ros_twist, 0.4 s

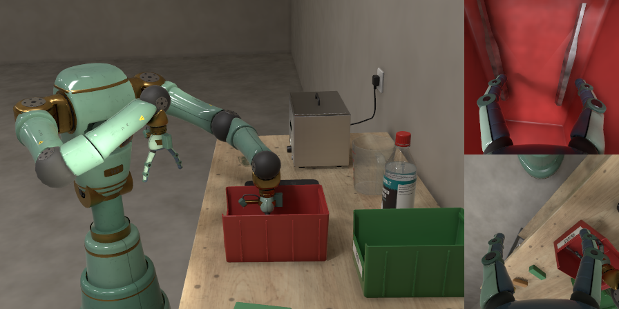R 357 -14 1095, 0 0 -100, 0 100 0, 83, tips 0 -50 96, 0 49 97. L 528 155 929, 5 -5 -100, -70 71 -7, 79, tips 0 45 96, 0 -45 97. Camera 1273 -592 1562, -70 61 -38, 67 74 -5

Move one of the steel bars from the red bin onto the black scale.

right_twist: {linear: {x: 0.000, y: 0.000, z: 0.000}, angular: {x: 0.00, y: 0.00, z: 0.00}}
right_gripper: {position: 0.083}
right_thumb: {thumb_x: 0.000, thumb_y: 0.000, thumb_z: 0.000}
right_index: {index_x: 0.000, index_y: 0.000, index_z: 0.000}
left_twist: {linear: {x: 0.007, y: -0.010, z: -0.014}, angular: {x: -0.12, y: -0.10, z: 0.00}}
left_gripper: {position: 0.079}
left_thumb: {thumb_x: 0.000, thumb_y: 0.000, thumb_z: 0.000}
left_index: {index_x: 0.000, index_y: 0.000, index_z: 0.000}
